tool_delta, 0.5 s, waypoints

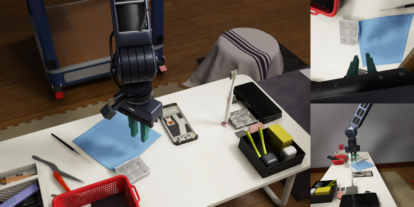R -44 649 600, 0 100 1, -82 0 57, 22. Camera 716, 0 67 74, 100 1 0

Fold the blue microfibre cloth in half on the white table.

R512499503501501512500
